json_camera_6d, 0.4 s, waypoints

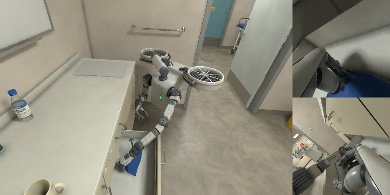R -15 161 1330, 67 52 -53, -73 35 -58, 31, tips 15 23 124, 21 70 125, 4 70 125, -13 71 121, -28 72 109. L -181 533 1208, -16 84 52, 87 -13 48, 0, tips 17 -32 124, 21 -46 124, 5 -44 124, -12 -47 122, -28 -49 109. Camera 1570, 4 -81 -59
{"right": {"position": [-0.015, 0.161, 1.330], "rotation": [0.116, -0.783, -0.612, -0.733, 0.348, -0.585], "gripper": 0.031, "thumb": [0.015, 0.023, 0.124], "index": [0.021, 0.070, 0.125], "middle": [0.004, 0.070, 0.125], "ring": [-0.013, 0.071, 0.121], "little": [-0.028, 0.072, 0.109]}, "left": {"position": [-0.181, 0.533, 1.208], "rotation": [-0.475, -0.524, 0.707, 0.865, -0.134, 0.483], "gripper": 0.000, "thumb": [0.017, -0.032, 0.124], "index": [0.021, -0.046, 0.124], "middle": [0.005, -0.044, 0.124], "ring": [-0.012, -0.047, 0.122], "little": [-0.028, -0.049, 0.109]}}

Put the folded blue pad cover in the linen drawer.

{"right": {"position": [-0.015, 0.161, 1.330], "rotation": [0.118, -0.782, -0.612, -0.732, 0.348, -0.585], "gripper": 0.032, "thumb": [0.015, 0.023, 0.124], "index": [0.021, 0.070, 0.125], "middle": [0.004, 0.070, 0.125], "ring": [-0.013, 0.071, 0.121], "little": [-0.028, 0.072, 0.109]}, "left": {"position": [-0.181, 0.533, 1.207], "rotation": [-0.478, -0.522, 0.707, 0.864, -0.132, 0.486], "gripper": 0.029, "thumb": [0.014, -0.024, 0.124], "index": [0.021, -0.070, 0.125], "middle": [0.004, -0.068, 0.126], "ring": [-0.012, -0.068, 0.121], "little": [-0.028, -0.069, 0.110]}}
